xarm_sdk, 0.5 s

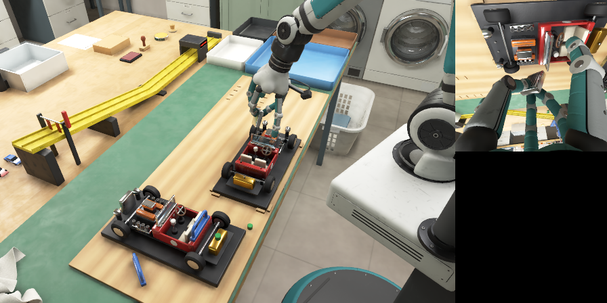R 489 96 165, 23 18 -96, 52 81 28, 9, tips 0 -14 147, 89 -29 145, 7 10 145, -7 9 146, -89 -29 145. Base. Camera -86 715 730, 57 -50 -65, -66 -75 0
arm.set_servo_cartesian([488.7, 95.9, 164.6, 163.7, 5.0, 145.7])
arm.set_gripper_position(51)
arm.move_thumb(0.0, -14.1, 146.5)
arm.move_index(89.0, -29.2, 145.0)
arm.move_middle(7.4, 10.2, 145.5)
arm.move_ring(-6.6, 9.4, 146.5)
arm.move_little(-89.4, -29.1, 144.8)
base.move(0.0, 0.0, 0.0)

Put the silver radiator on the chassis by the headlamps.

arm.set_servo_cartesian([484.5, 33.8, 160.7, 174.2, 19.4, 188.9])
arm.set_gripper_position(0)
arm.move_thumb(0.0, 6.9, 133.3)
arm.move_index(89.4, -29.4, 145.0)
arm.move_middle(3.4, -3.8, 137.4)
arm.move_ring(-0.3, -12.3, 132.5)
arm.move_little(-90.0, -29.1, 144.7)
